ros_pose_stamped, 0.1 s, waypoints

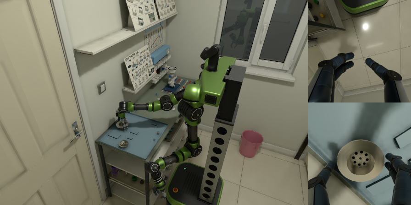R 706 93 819, 0 0 -100, -86 50 0, 121, tips 0 -70 145, 12 68 146, -12 68 147. L 160 479 675, 0 0 -100, -94 35 0, 26, tips 0 22 146, 12 -21 146, -12 -21 146. Base. Camera -163 1215 1980, 37 -74 -56, -90 -44 0
right_pose: {position: {x: 0.7059, y: 0.0935, z: 0.8190}, orientation: {x: 0.498, y: -0.867, z: 0.001, w: 0.002}}
right_gripper: {position: 0.1212}
right_thumb: {thumb_x: 0.0000, thumb_y: -0.0699, thumb_z: 0.1451}
right_index: {index_x: 0.0115, index_y: 0.0684, index_z: 0.1463}
right_middle: {middle_x: -0.0115, middle_y: 0.0683, middle_z: 0.1467}
left_pose: {position: {x: 0.1600, y: 0.4786, z: 0.6747}, orientation: {x: 0.571, y: -0.821, z: -0.002, w: 0.001}}
left_gripper: {position: 0.0263}
left_thumb: {thumb_x: 0.0000, thumb_y: 0.0224, thumb_z: 0.1457}
left_index: {index_x: 0.0115, index_y: -0.0210, index_z: 0.1463}
left_middle: {middle_x: -0.0115, middle_y: -0.0210, middle_z: 0.1463}
base: {forward: 0.0000, left: 0.0000, turn_left: 0.000}

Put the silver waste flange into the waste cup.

right_pose: {position: {x: 0.7058, y: 0.0939, z: 0.8181}, orientation: {x: 0.505, y: -0.863, z: 0.000, w: 0.003}}
right_gripper: {position: 0.1203}
right_thumb: {thumb_x: 0.0000, thumb_y: -0.0674, thumb_z: 0.1451}
right_index: {index_x: 0.0115, index_y: 0.0660, index_z: 0.1463}
right_middle: {middle_x: -0.0115, middle_y: 0.0663, middle_z: 0.1468}
left_pose: {position: {x: 0.1599, y: 0.4784, z: 0.6748}, orientation: {x: 0.573, y: -0.819, z: -0.001, w: 0.000}}
left_gripper: {position: 0.0261}
left_index: {index_x: 0.0115, index_y: -0.0209, index_z: 0.1463}
left_middle: {middle_x: -0.0115, middle_y: -0.0209, middle_z: 0.1463}
